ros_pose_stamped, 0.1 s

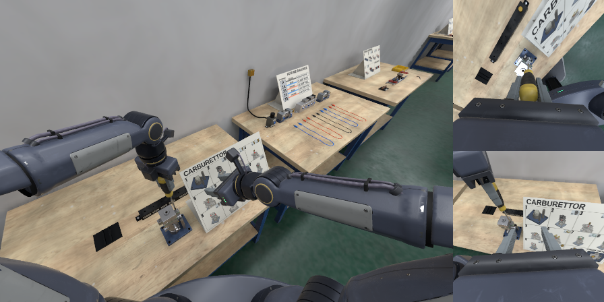R 376 9 324, 51 57 -64, 75 -67 0, 54. L 397 169 309, 0 0 -100, -41 -91 0, 29. Base. Camera 54 -5 772, 72 -5 -69, -6 -100 0
right_pose: {position: {x: 0.3760, y: 0.0088, z: 0.3242}, orientation: {x: -0.827, y: -0.370, z: -0.385, w: 0.173}}
right_gripper: {position: 0.0543}
left_pose: {position: {x: 0.3968, y: 0.1690, z: 0.3089}, orientation: {x: 0.978, y: -0.209, z: 0.001, w: 0.000}}
left_gripper: {position: 0.0292}
base: {forward: 0.0000, left: 0.0000, turn_left: 0.000}

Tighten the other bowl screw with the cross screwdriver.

right_pose: {position: {x: 0.3758, y: 0.0088, z: 0.3242}, orientation: {x: -0.827, y: -0.370, z: -0.385, w: 0.173}}
left_pose: {position: {x: 0.3971, y: 0.1682, z: 0.3091}, orientation: {x: 0.999, y: 0.034, z: 0.000, w: 0.000}}
left_gripper: {position: 0.0267}
